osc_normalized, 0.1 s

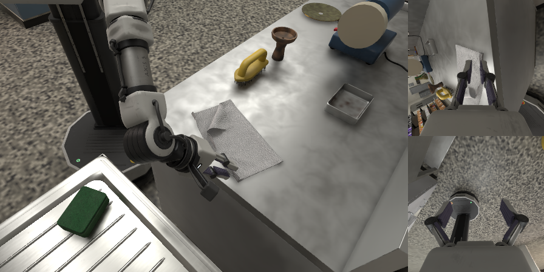R 679 -247 99, 0 0 -100, 0 -100 0, 96. L 681 545 60, -17 70 -70, 33 -63 -71, 17. Camera 992 463 566, -63 5 -78, 4 100 3

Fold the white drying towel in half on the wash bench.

[0.001, 0.003, 0.000, 0.000, 0.000, 0.000, -1.00, -0.002, 0.003, 0.002, -0.002, 0.001, -0.014, 0.64]
